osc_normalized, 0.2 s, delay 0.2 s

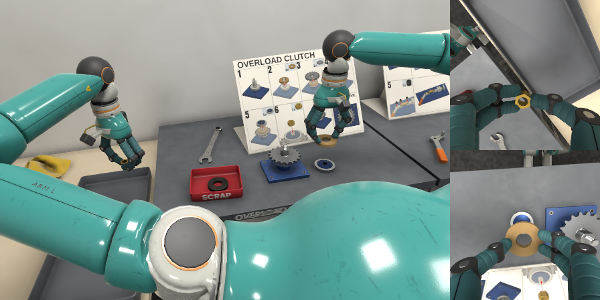R 473 -157 111, 0 0 -100, 0 100 0, 37, tips 0 -27 146, 12 26 147, -12 27 147. L 462 383 113, 0 0 -100, 62 79 0, 10, tips 0 14 129, 12 -13 131, -12 -13 131. Base. Camera -152 200 515, 83 -10 -54, -16 -98 -7

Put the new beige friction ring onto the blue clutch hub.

[0.016, 0.248, 0.016, 0.000, 0.000, 0.000, 0.65, 0.000, 0.000, 0.000, 0.000, 0.000, 0.000, 0.000, 0.000, 0.000, 0.000, 0.000, 0.000, 0.000, 0.000, 0.000, 1.00, 0.000, 0.000, 0.000, 0.000, 0.000, 0.000, 0.000, 0.000, 0.000, 0.000, 0.000, 0.000]
